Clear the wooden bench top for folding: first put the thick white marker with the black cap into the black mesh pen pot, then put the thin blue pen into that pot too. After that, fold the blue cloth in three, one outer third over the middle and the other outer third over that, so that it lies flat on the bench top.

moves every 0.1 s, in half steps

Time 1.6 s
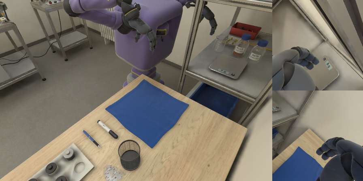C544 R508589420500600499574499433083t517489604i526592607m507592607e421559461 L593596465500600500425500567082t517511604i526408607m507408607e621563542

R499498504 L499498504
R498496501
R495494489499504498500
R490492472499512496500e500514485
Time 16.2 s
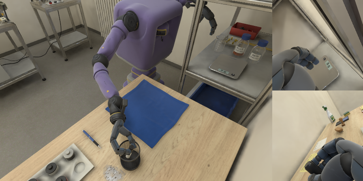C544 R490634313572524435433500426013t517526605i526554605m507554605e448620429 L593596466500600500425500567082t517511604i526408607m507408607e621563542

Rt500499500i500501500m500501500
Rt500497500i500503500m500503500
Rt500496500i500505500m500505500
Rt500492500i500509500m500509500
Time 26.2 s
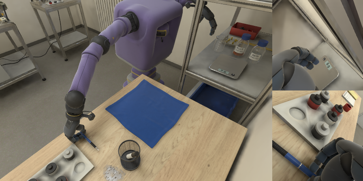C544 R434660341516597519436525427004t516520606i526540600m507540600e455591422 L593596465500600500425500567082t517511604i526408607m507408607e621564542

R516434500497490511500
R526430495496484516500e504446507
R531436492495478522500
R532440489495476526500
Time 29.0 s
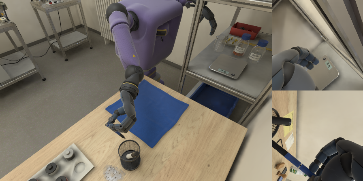C544 R481607317427535441560490420004t516520606i526540600m507540600e478559426 L593596465500600500425500567082t517511604i526408607m507408607e621563542

R532494487493476527500e493524488
R530492490494478524500e493522489
R527492491495478522500
R519494495496484516500
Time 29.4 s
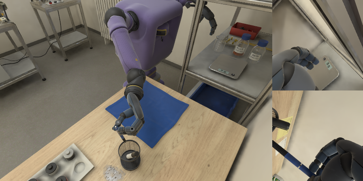C544 R488606314433520428573499431004t516520606i526540600m507540600e476562424 L593596465500600500425500567082t517511604i526408607m507408607e621563542

R514494496496490509500
hold
hold
hold
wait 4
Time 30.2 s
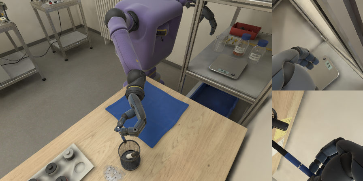C544 R489605313434517426575500433004t516520606i526540600m507540600e476563424 L593596465500600500425500567082t517511604i526408607m507408607e621563542

R505518511
R511540518
R511564520500502500500
R511574520
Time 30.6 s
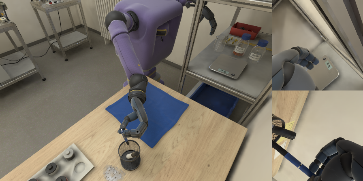C544 R491614315434517427574500433004t516520606i526540600m507540600e477566422 L593596466500600500425500567082t517511604i526408607m507408607e621563542

R506574513
R502560508
R499542504
R499526504e516524491
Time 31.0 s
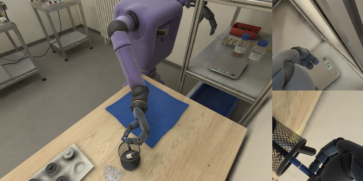C544 R492628317434517427574500433004t516520606i526540600m507540600e478574420 L593596465500600500425500567082t517511604i526408607m507408607e621563542

R499510504e515514494
hold
hold
R499496504
hold
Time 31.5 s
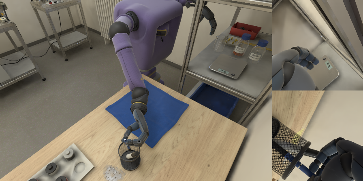C544 R492630317434517427574500433004t516520606i526540600m507540600e479575419 L593596466500600500425500567082t517511604i526408607m507408607e621563542

R499502504
R499506504
R499506502
R501506502
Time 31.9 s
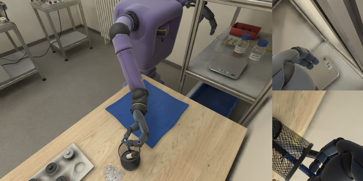C544 R492632317434517427574500433004t516520606i526540600m507540600e480576419 L593596465500600500425500567082t517511604i526408607m507408607e621563542

R501508504
R501506504
R499506504
R499506504
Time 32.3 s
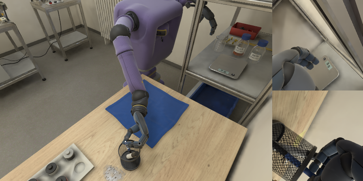C544 R492634317434517427574500433004t516520606i526540600m507540600e480578419 L593596465500600500425500567082t517511604i526408607m507408607e621563542

hold
R499498504
hold
hold
R499496502
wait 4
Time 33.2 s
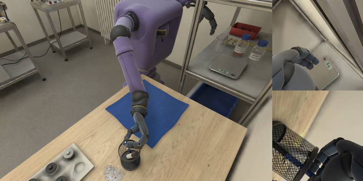C544 R492635317434517427574500433004t515521606i526540600m507540600e480579419 L593596466500600500425500567082t517511604i526408607m507408607e621563542

hold
Rt501488500i500496498m500495498
Rt505482500i500494497m500493496
Rt507482500i500493496m500493496
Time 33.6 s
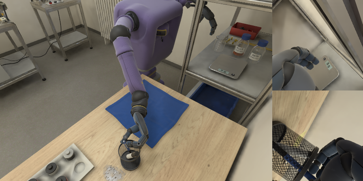C544 R492635317434518427574500433011t518509606i526535598m507535598e480579419 L593596465500600500425500567082t517511604i526408607m507408607e621563542

Rt505487499i500497498
Rt499493499i500502501m500501501
Rt496498499i500504502m500503502
Rt496501500m500504502
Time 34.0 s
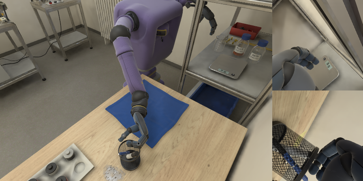C544 R492635317434517427574500433020t518501605i526536598m507536598e480579419 L593596466500600500425500567082t517511604i526408607m507408607e621563542

Rt498502500
Ri500502501
Rt499502500
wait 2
R505486509t500512500i500515506m500515506
